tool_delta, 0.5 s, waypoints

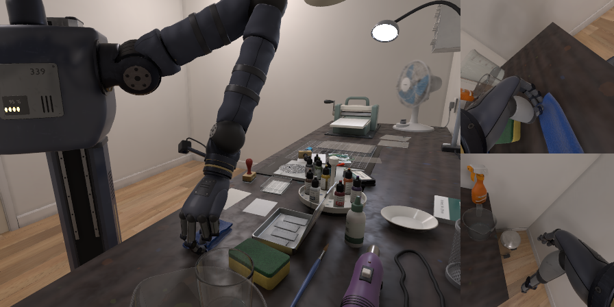R -263 10 247, 0 100 0, 21 0 -98, 96, tips 15 -12 123, 21 106 124, 4 106 125, -13 107 122, -28 104 102. L -68 317 483, 2 100 3, 48 -4 88, 2, tips 15 -39 122, 23 -56 124, 6 -56 123, -10 -43 56, -22 -42 51. Camera 336, -1 27 96, 100 3 0

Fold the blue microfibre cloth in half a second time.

R501500500 L499520477511501500498t501494498i499503499m500504500r500500500l501501500
